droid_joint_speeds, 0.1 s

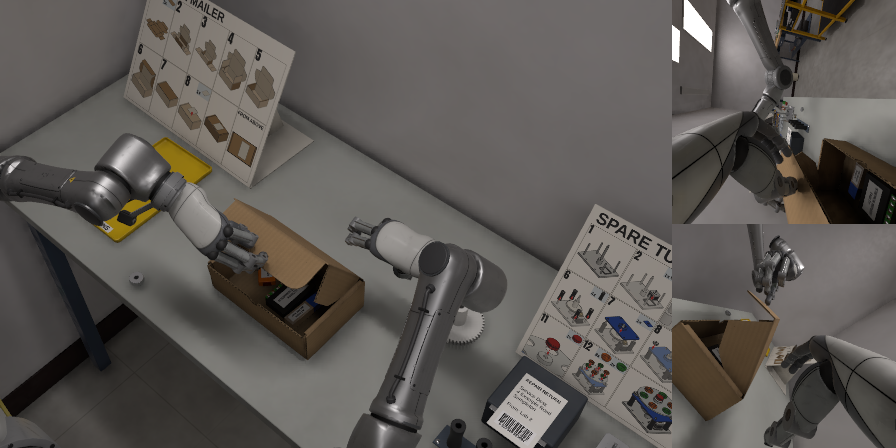R joints 43 29 -8 81 94 -81 -75, 726 -147 149, 29 48 -83, -17 88 45, 87, tips 10 -1 134, 26 103 135, 7 102 135, -11 43 72. L joints 45 44 -46 130 62 -48 -43, 565 -13 206, 60 -39 -70, 39 91 -17, 29, tips 15 -28 135, 25 -74 135, 6 -73 135, -11 -43 71. Torso joints 763. Base. Camera 61 -630 1202, 49 42 -76, 65 -76 0

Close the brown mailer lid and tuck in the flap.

[0.10, -0.26, -0.01, -0.41, 0.17, -0.02, -0.16, 0.17, 0.000, 0.000, 0.000, 0.000, 0.000, 0.000, 0.000, 0.000, 0.000, 0.000, 0.000, 0.000, 0.00, 0.00, 0.00, 0.00, 0.00, 0.00, 0.00, 0.72, 0.001, 0.011, -0.001, 0.000, 0.000, 0.000, 0.000, 0.000, 0.000, 0.000, 0.000, 0.000, 0.000, 0.000, 0.000, 0.00]
